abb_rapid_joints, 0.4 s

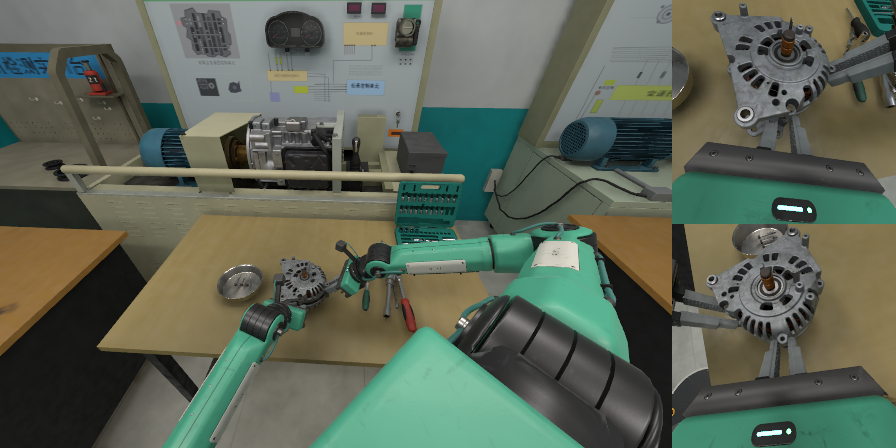R joints 3 75 -32 115 -120 30 4, 509 -387 90, 56 35 -76, 53 -85 0, 13. L joints 32 -7 -62 82 -158 57 5, 525 -274 74, 35 -62 -71, -87 -49 0, 18. Torso joints 681. Camera 119 -61 735, 59 -52 -62, -67 -75 0
T_ROB_R: MoveAbsJ [2.6,75.2,-32.2,114.5,-119.9,29.9,4.0], vmax, fine, tool0;
T_ROB_R: g_MoveTo 12.7;
T_ROB_L: MoveAbsJ [32.4,-6.8,-62.5,81.7,-157.8,57.0,5.3], vmax, fine, tool0;
T_ROB_L: g_MoveTo 17.9;
Set_torso [680.8];

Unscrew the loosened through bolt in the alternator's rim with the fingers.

T_ROB_R: MoveAbsJ [2.5,75.4,-32.2,114.5,-119.8,29.8,4.0], vmax, fine, tool0;
T_ROB_R: g_MoveTo 0.0;
T_ROB_L: MoveAbsJ [32.4,-6.8,-62.5,81.6,-157.8,56.9,5.3], vmax, fine, tool0;
T_ROB_L: g_MoveTo 8.1;
